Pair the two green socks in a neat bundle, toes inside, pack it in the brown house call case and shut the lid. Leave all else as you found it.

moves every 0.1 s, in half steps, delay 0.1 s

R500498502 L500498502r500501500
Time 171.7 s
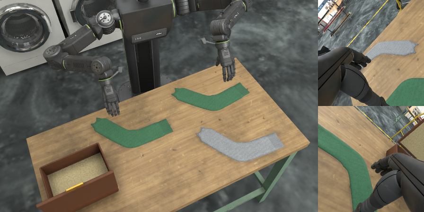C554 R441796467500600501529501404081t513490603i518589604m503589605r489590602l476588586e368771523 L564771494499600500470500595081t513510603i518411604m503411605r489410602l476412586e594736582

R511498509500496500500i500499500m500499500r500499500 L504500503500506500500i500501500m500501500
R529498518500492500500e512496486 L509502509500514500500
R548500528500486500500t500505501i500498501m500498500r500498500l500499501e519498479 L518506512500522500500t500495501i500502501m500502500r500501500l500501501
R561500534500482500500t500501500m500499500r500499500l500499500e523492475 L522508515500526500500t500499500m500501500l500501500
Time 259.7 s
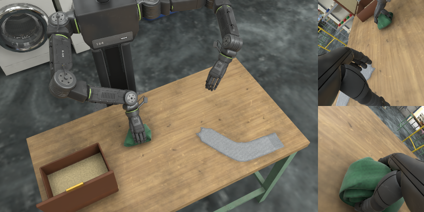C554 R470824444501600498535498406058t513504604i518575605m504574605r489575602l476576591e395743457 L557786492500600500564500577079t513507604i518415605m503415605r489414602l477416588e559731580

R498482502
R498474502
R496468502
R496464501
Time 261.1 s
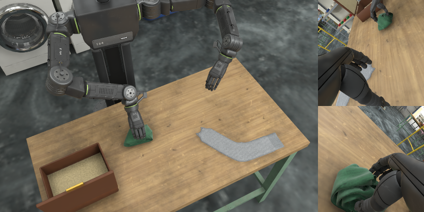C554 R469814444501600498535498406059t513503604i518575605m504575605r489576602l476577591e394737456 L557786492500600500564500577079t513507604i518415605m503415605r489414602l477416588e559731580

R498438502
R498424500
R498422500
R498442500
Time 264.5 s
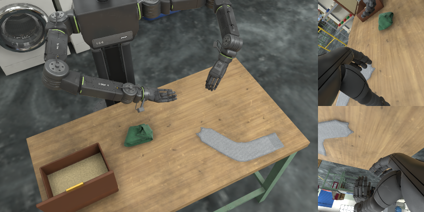C554 R508772455598483486521586547064t513501604i518578605m504578605r489578602l476579590e393727455 L557786492500600500564500577079t513507604i518415605m503415605r489414602l477416588e559731580

R465552398584594525500e504504499 Le502498498
R449568418585590531500e504502501 Le502498498
R440576439587586533500e506502501 Le502500498
R434572460587584533500e508500501 Le502500498
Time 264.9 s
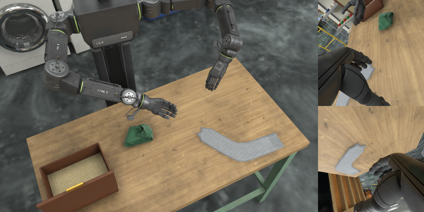C554 R503781437579512440540564565064t513501604i518578605m504578605r489578602l476579590e393728455 L557786492500600500564500577079t513507604i518415605m503415605r489414602l477416588e559731580

R433566479591584533500
R435556496593584532500
R441544514592582528500e514496502 Le501502496
R451532527590578527500e516496502 Le501502494
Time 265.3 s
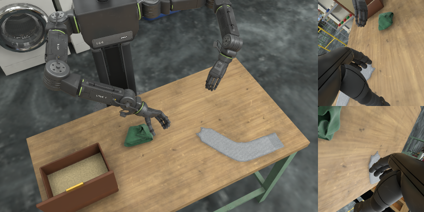C554 R491795431536562430565537566064t513501604i518578605m504578605r489578602l476579590e394728456 L557786492500600500564500577079t513507604i518415605m503415605r489414602l477416588e559730580

R460518535584572523500e516496502 Le501502494
R469508542576564522500e512500502 Le501500496
R475498544567554520500e510500503
R481492541559544517500e508504501
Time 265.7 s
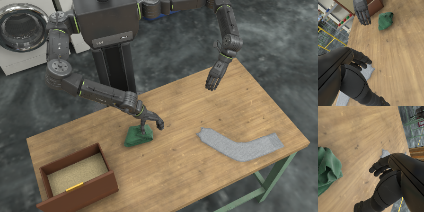C554 R482800437499593463587519546064t513501604i518578605m504578605r489578602l476579590e396727456 L557786492500600500564500577079t513507604i518415605m503415605r489414602l477416588e559731580

R487490536548534512500e508502501 Le501500496
R492490529538526509500
R493492521525518507500
R496492513515510504500
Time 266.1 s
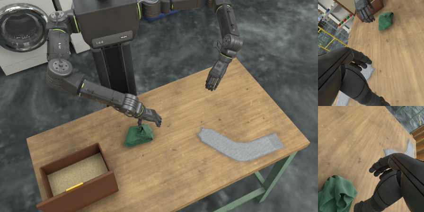C554 R480799445486599496594514529064t513501604i518578605m504578605r489578602l476579590e397727456 L557786492500600500564500577079t513507604i518415605m503415605r489414602l477416588e559730580

hold
hold
hold
R518524514500498500500
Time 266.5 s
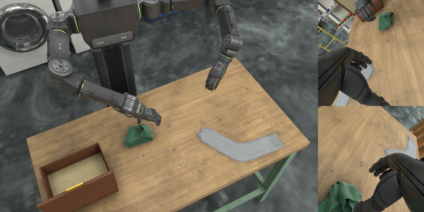C554 R479798446484599503595514526064t513501604i518578605m504578605r489578602l476579590e397727456 L557786492500600500564500577079t513507604i518415605m503415605r489414602l477416588e559731580

R538548525500496502500
R540562527499496504500
R524558517497498506500
R501554508497500506500e527526509
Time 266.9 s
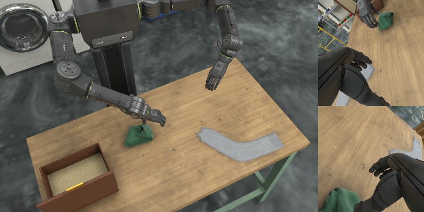C554 R485806449482598503595516528064t513501604i518578605m504578605r489578602l476579590e403732457 L557786492500600500564500577079t513507604i518415605m503415605r489414602l477416588e559731580

R486550502497500506500e517522506
R475550497497500506500e506524503
R473548493e501522504
R473546493e494524503
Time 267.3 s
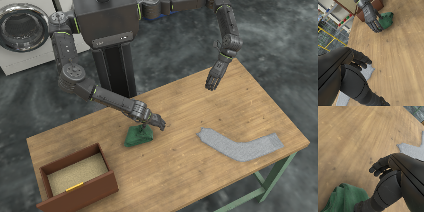C554 R482817449478598501594521528064t513501604i518578605m504578605r489578602l476579590e406737459 L557785492500600500564500577079t513507604i518415605m503415605r489414602l477416588e559731580

R477538495t500501500i500499500m500499500r500499500l500499500e492526501
R481530496e494522501
R488518498t500503500i500497500m500497500r500497500l500498501
R488508498499500504500t500506500i500494500m500495500r500495500l500495501
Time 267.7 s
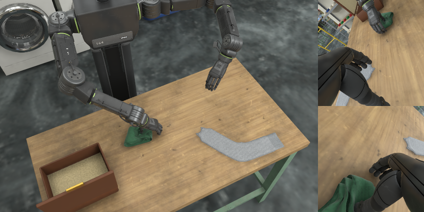C554 R479822448478597501594521528063t513502604i518577605m504577605r489578602l476578590e405740459 L557786492500600500564500577079t513507604i518415605m503415605r489414602l477416588e559731580

R486504498497500506500t500508500i500492500m500493500r500493500l501492501
R483502496495500511500t500506500m500493500l500493501
R483502496496500513500t500507500i500493500m500493500r500493500l500494500
R483502496496500513500m500494500r500493500l500495500
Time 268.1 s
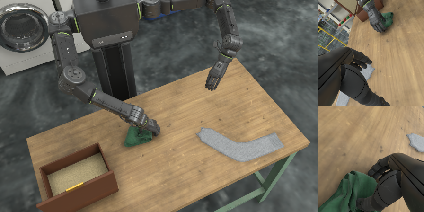C554 R477823448473596499593526527047t513509604i518569605m504569605r489570602l477570592e405740459 L557786492500600500564500577079t513507604i518415605m503415605r489414602l477416588e559731580

R486500498496500513500t499506500i500493500m500493500r500493500l500494500
R488500498496500513500t499509500r500495500l500495500e509502505
R488500500498500512500t499505500i500493500m500494500r500493500l500495500e509506505
Rt499508500l500495500e504508503
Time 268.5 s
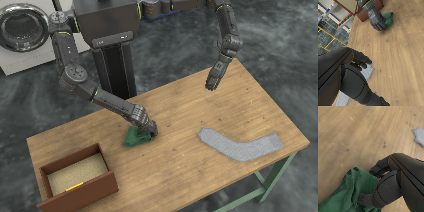C554 R475823447465594497590535526030t513519604i518560605m504561605r489561602l477562592e407739459 L557785492500600500564500577079t513507604i518415605m503415605r489414602l477416588e559730580

R492500501499500504500t500503500i500495500m500495500r500495500l500495500
Rt500503500i500495500m500495500r500495500l500495500
Rt500504500m500495500
hold
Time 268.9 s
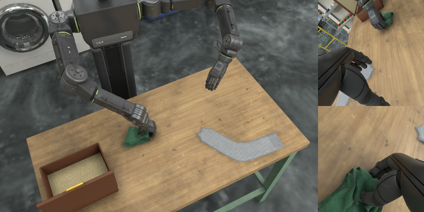C554 R474823447463593496589537526022t513521604i518555605m504556605r489555602l477556592e407739459 L557786492500600500564500577079t513507604i518415605m503415605r489414602l477416588e559730580

Rt500505500i500496500m500495500r500496500l500497500
Rt500505500i500495500m500495500r500496500l500496500
Rt500506500
Rt500506498i500497499m500498499r500495500l500495500
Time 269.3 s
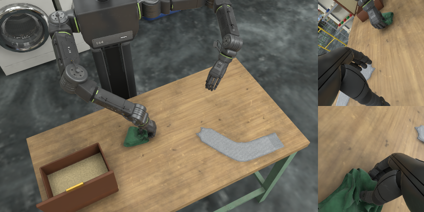C554 R474823447463593496589537526017t513522605i518552606m504552606r489551602l476553592e407738459 L557786492500600500564500577079t513507604i518415605m503415605r489414602l477416588e559730580

Rt501514496i499493498m500496499r500493500l500494500
Rt502521494i499490497m500495498
Rt502521493m500495498
Ri500492497
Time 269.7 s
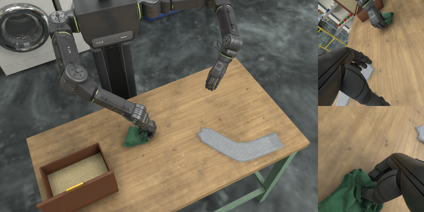C554 R474823447463593496589537526007t513528604i517548605m504548605r489546603l476547592e407738459 L557786492500600500564500577079t513507604i518415605m503415605r489414602l477416588e559730580

Ri500491497m500496499l501499500
hold
Rt501515495r500497499l500499500
Rt500512496i499493497m500497499l500499500
Rt500512497l500499500
R496502501t501517494i500490496m500496498l500499500
R496500501
R496498501
hold
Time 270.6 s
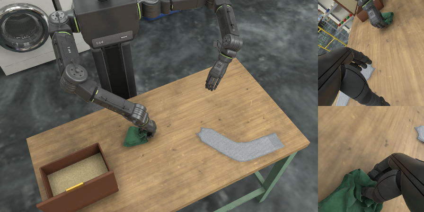C554 R474822447463593496589537526006t514529604i518548605m503547605r489545603l477544592e407738459 L557786492500600500564500577079t513507604i518415605m503415605r489414602l477416588e559730580

Rt501517494
R498498500
R498490500
R496482501
R494476501
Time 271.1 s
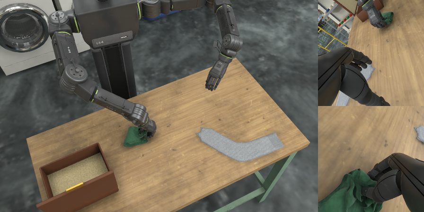C554 R474822447463593496589537526006t514529604i519548605m503547605r489545603l477544592e407738459 L557786492500600500564500577079t513507604i518415605m503415605r489414602l477416588e559730580

R494474501
R494470501
R496472502m500496499
R496480502r501497500
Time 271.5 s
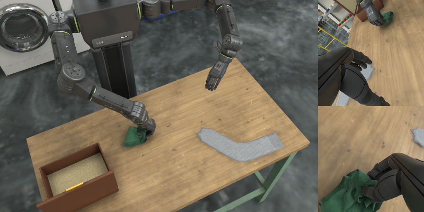C554 R474818446463593496589537526005t514530604i519548605m503547605r489544603l477544592e405735458 L557786492500600500564500577079t513507604i518415605m503415605r489414602l477416588e559730580

Rt501517494
Rm500495498l500499500
Ri498489497
Rt501517493
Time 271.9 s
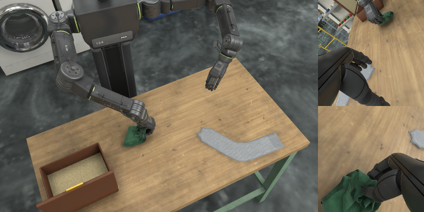C554 R473815446463593496589537526005t514530604i519548605m503547605r489544603l477544592e405734458 L557786492500600500564500577079t513507604i518415605m503415605r489414602l477416588e559730580

Ri499489496l500499500
Rt501515494i500490496r500497499
R498496502t500511497i500492497m501497499
R496490501t500510497i499493498
R494482499t500510497
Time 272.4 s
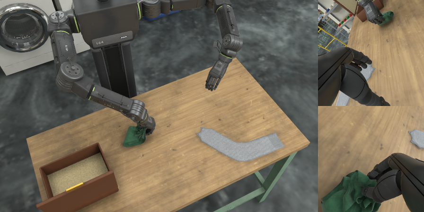C554 R474815447463593496589537526005t514529604i518547606m503547605r489542603l477542592e405734458 L557786492500600500564500577079t513507604i518415605m503415605r489414602l477416588e559730580

R492476499t500508498i500494498
R490472499t499507498i500495498m500498499
R490470499t499506499
R490472499t499505499i500496499m500499500l500499500
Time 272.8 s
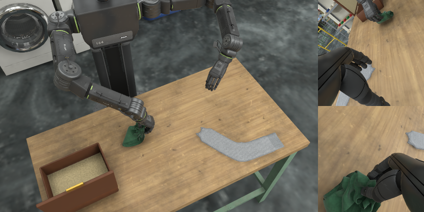C554 R473811446463593496589537526006t514528605i518547606m504546605r489542603l477542592e403731457 L557786492500600500564500577079t513507604i518415605m503415605r489414602l477416588e559730580

R492480499i500497499
R494490501t499505499
Rt499504499
hold
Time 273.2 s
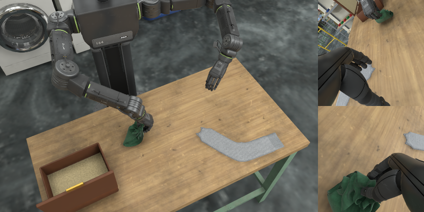C554 R472808446463593496589537526007t514528605i518547606m504547606r489541603l476541592e401729457 L557786492500600500564500577079t513507604i518415605m503415605r489414602l477416588e559730580

hold
R494490501
R490482499
R486472498
R483466496
R483464496t499504499e484478498
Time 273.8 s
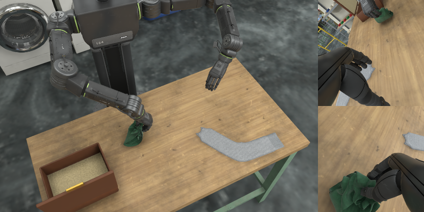C554 R471806445463593496589537526007t513528605i518547606m504547606r489541603l476541592e400728457 L557786492500600500564500577079t513507604i518415605m503415605r489414602l477416588e559730580

R484466498e488474500
R484470498
R486474500
R492482499
